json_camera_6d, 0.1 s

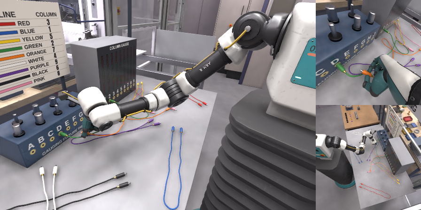R -283 123 710, -36 88 30, 5 -30 95, 2, tips 19 34 106, 19 57 108, 6 45 63, -10 43 56, -22 42 51. Base. Camera 515, 8 -87 -48
{"arm": {"position": [-0.283, 0.123, 0.710], "rotation": [-0.929, -0.364, -0.061, 0.055, -0.300, 0.952], "gripper": 0.002, "thumb": [0.019, 0.034, 0.106], "index": [0.019, 0.057, 0.108], "middle": [0.006, 0.045, 0.063], "ring": [-0.010, 0.043, 0.056], "little": [-0.022, 0.042, 0.051]}, "base": [0.000, 0.000, 0.000]}

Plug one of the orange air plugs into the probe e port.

{"arm": {"position": [-0.292, 0.123, 0.711], "rotation": [-0.868, -0.494, 0.046, 0.197, -0.258, 0.946], "gripper": 0.000, "thumb": [0.020, 0.038, 0.105], "index": [0.019, 0.053, 0.105], "middle": [0.006, 0.045, 0.063], "ring": [-0.010, 0.043, 0.056], "little": [-0.021, 0.042, 0.051]}, "base": [0.000, 0.000, 0.000]}
